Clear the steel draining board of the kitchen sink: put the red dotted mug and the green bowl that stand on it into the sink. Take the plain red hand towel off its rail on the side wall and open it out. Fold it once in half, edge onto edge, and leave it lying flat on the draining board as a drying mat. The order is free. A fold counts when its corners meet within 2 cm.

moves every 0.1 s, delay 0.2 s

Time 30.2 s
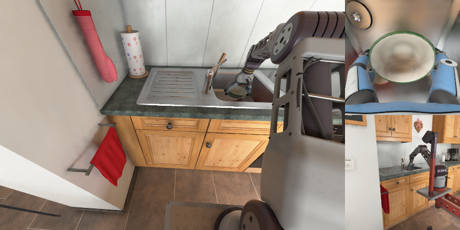C544 R609615420501599514400500504122t518429647i518567647m482567647r482437647e580521329

R500518500
R500516500
R500515500
R500515500
R500510500
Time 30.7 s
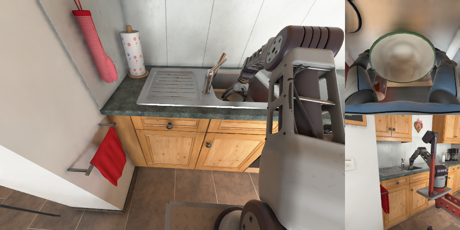C544 R609627421501599514400500504122t518429647i518567647m482567647r482437647e581526332

hold
R500499499
Rt500515504m501474505
R500500500t500513503i500479504m500478504r500520503
Rt500505502i500491503m500491503r500508502
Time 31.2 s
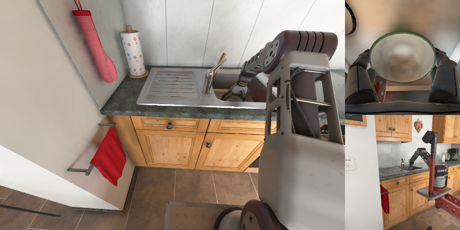C544 R609631421501599514400500504122t518429647i518567647m482567647r482437647e581527333

Rt499500500i500500501m500500501r500500501
Rt500500501i500501500m500501500
Rt500500501r500501501
Ri500499501m500499501r500502501
Rt500500501i500500502m500500502r500500501
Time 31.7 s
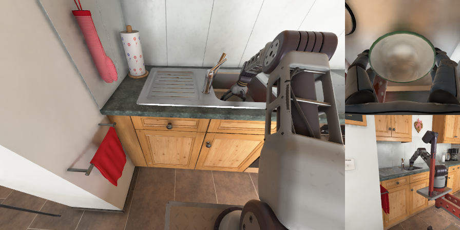C544 R609631421501599514400500504126t518426646i518571647m482570647r482433647e581527333

Rt500497498i500504499m500504499r500494500
Rt500493496i500507497m500508497r500487497
Rt500493496i500507496m500508496r500486496
Rt500498498i500505497m500505497r500493496
Rt500502501i500501499m500501499r500499499
